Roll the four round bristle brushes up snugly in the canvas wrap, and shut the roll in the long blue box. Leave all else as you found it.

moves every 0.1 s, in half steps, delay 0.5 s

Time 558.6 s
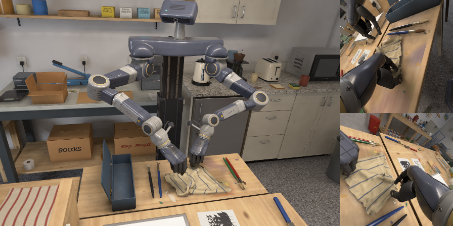C526 R517672461509600501582493444010t515529624i515565626m506543574r490540566l479539560e425594506 L540690499499600499553502584007t515469624i516437625m507457575r490460566l478461560e626622552

Lt500496500i500505500
Lt500496500i500505500
Lt500496500i501505499
Lt500496500i501505499
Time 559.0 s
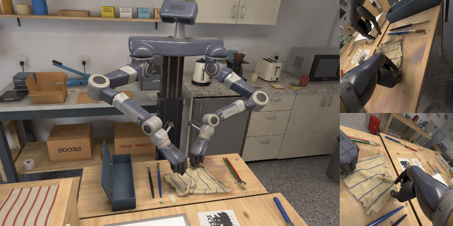C526 R517672461509600501582493444010t515529624i515565626m506543574r490540566l479539560e425594506 L540690499499600499553502584002t515466624i516441625m507457575r490460566l478461560e626622552

Lt500495500i501505499
Lt500494500
Lt500493499i501506498
Lt500494499i500504499
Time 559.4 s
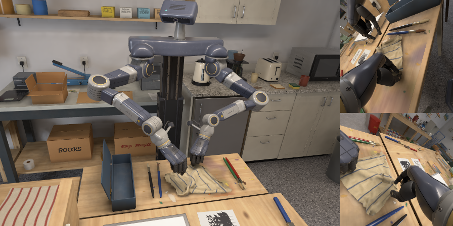C526 R517672461509600501582493444010t515529624i515565626m506543574r490540566l479539560e425594506 L540690499499600499553502584000t515462624i516446626m506457575r490460566l478461560e626622552

Lt501492497i501508497m500500499r500500499l501500499
Lt501488496i502513496m500500497r500500497l501500497
Lt502485494i503516494
Lm500500497r500500497
Lm500500497r500500497l500500498
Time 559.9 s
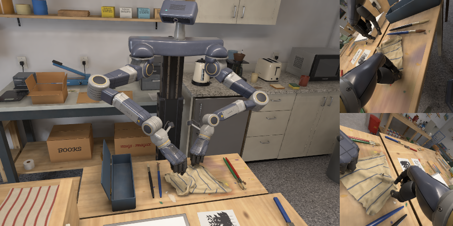C526 R517672461509600501582493444010t515529624i515565626m506543574r490540566l479539560e425594506 L540690499499600499553502584000t515460626i516446626m506457575r490460566l479461560e626622552

Lt501485495m500500497l501500498
Lm500500497r500500497l501499498
Lm500500497r500499497l500499498
Lm500500497l500500498
Lm500500497r500499497l500500498
L503496505m500500497l500499498
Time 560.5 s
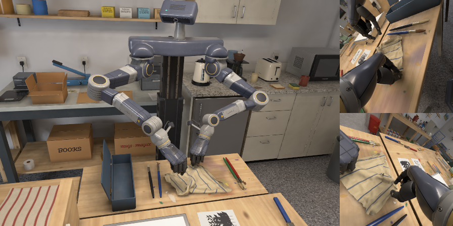C526 R517672461509600501582493444010t515529624i515565626m506543574r490540566l479539560e425594506 L540690499499600499553502584000t515461625i517447626m506456570r490460562l479461556e626622552

L512488514r500499498l500499498
L522486520499506498500m500499498
L530488523500514500500r500499499l500499499e529454507
R499498512499494503500 L534494525500522500500r499498499e532436501
